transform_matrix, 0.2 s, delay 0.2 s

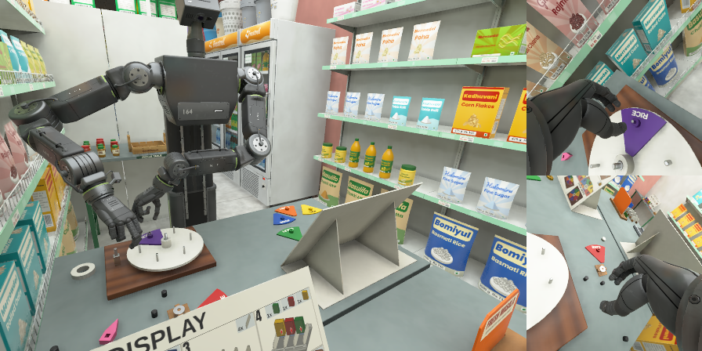R 440 -321 164, 0 0 -100, 82 57 0, 38, tips 13 14 104, 20 64 105, 6 65 105, -9 34 55, -18 33 50. L 249 -247 120, -1 -1 -100, 20 98 -2, 28, tips 12 -20 104, 20 -60 106, 5 -60 105, -8 -34 56, -18 -32 50. Base. Camera 1103 -332 540, -81 49 -32, 51 86 3
right matrix: -0.573 0.819 0.000 0.440 0.819 0.573 0.001 -0.321 0.001 0.001 -1.000 0.164; gripper: 0.038; thumb: 0.013 0.014 0.104; index: 0.020 0.064 0.105; middle: 0.006 0.065 0.105; ring: -0.009 0.034 0.055; little: -0.018 0.033 0.050
left matrix: -0.980 0.199 -0.012 0.249 0.199 0.980 -0.015 -0.247 0.009 -0.017 -1.000 0.120; gripper: 0.028; thumb: 0.012 -0.020 0.104; index: 0.020 -0.060 0.106; middle: 0.005 -0.060 0.105; ring: -0.008 -0.034 0.056; little: -0.018 -0.032 0.050
base: 0.000 0.000 0.000

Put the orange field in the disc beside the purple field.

right matrix: -0.573 0.819 0.000 0.441 0.819 0.573 0.001 -0.321 0.001 0.000 -1.000 0.187; thumb: 0.012 0.014 0.104; middle: 0.006 0.064 0.105; ring: -0.009 0.034 0.054; little: -0.017 0.033 0.050
left matrix: -0.980 0.199 -0.013 0.249 0.199 0.980 -0.015 -0.247 0.010 -0.017 -1.000 0.143; gripper: 0.027; middle: 0.005 -0.059 0.105; little: -0.017 -0.033 0.050
